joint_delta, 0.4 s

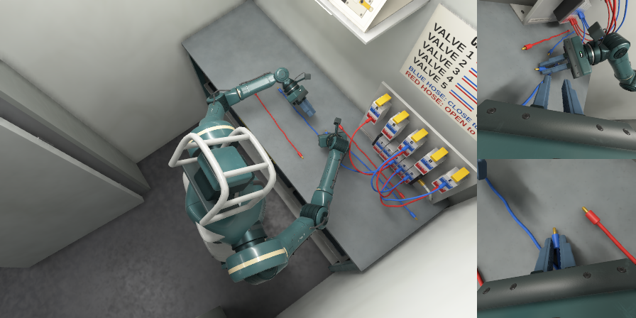R joints 53 -15 -56 46 52 -59 -31, 529 202 16, 15 56 -82, 97 -26 0, 12. L joints 15 49 -8 84 113 -73 -36, 487 297 101, 32 -86 -40, -61 -51 60, 21. Torso joints 443. Base. Camera 104 -274 1393, 1 36 -93, 93 -34 -12

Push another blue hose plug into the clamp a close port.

R501502500508499495505488 L497505497516490503498500
